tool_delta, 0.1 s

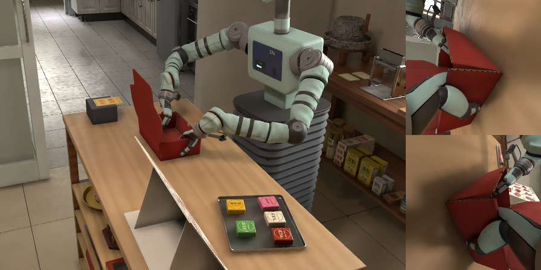R -144 859 1735, -47 87 -14, 38 6 -92, 3, tips 9 32 102, 16 48 102, 3 49 102. L -38 861 1518, -40 87 -29, 55 -3 -83, 3, tips 7 -33 103, 14 -48 102, 3 -50 103. Base. Camera 877, 2 46 89, 100 -5 0

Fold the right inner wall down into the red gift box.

R506502513509498494497t509532480i500488495m501494497 L504500509502499501497t511468481i502513495m501507497 B500500500
